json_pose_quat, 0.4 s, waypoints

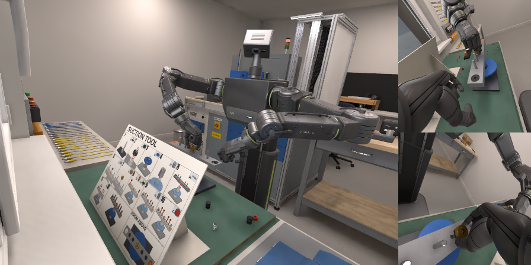R 441 5 976, 0 -1 -100, -55 84 -1, 12, tips 11 22 104, 13 56 105, 6 36 57, -8 34 51, -17 33 46. L 440 211 982, -21 -16 -96, -57 82 -1, 17, tips 14 -19 90, 14 -60 92, 5 -37 62, -8 -34 55, -18 -33 50. Base. Camera 992 625 1273, -66 -70 -27, -74 66 8
{"right": {"position": [0.441, 0.005, 0.976], "rotation": [0.000, -0.287, 0.958, -0.007], "gripper": 0.012, "thumb": [0.011, 0.022, 0.104], "index": [0.013, 0.056, 0.105], "middle": [0.006, 0.036, 0.057], "ring": [-0.008, 0.034, 0.051], "little": [-0.017, 0.033, 0.046]}, "left": {"position": [0.440, 0.211, 0.982], "rotation": [0.126, 0.298, -0.945, 0.042], "gripper": 0.017, "thumb": [0.014, -0.019, 0.090], "index": [0.014, -0.060, 0.092], "middle": [0.005, -0.037, 0.062], "ring": [-0.008, -0.034, 0.055], "little": [-0.018, -0.033, 0.050]}, "base": [0.000, 0.000, 0.000]}

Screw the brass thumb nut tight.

{"right": {"position": [0.441, 0.006, 0.977], "rotation": [-0.001, 0.112, 0.994, 0.000], "gripper": 0.000, "thumb": [0.015, 0.035, 0.101], "index": [0.015, 0.045, 0.102], "middle": [0.006, 0.036, 0.054], "ring": [-0.009, 0.034, 0.050], "little": [-0.017, 0.033, 0.045]}, "left": {"thumb": [0.013, -0.019, 0.091]}}
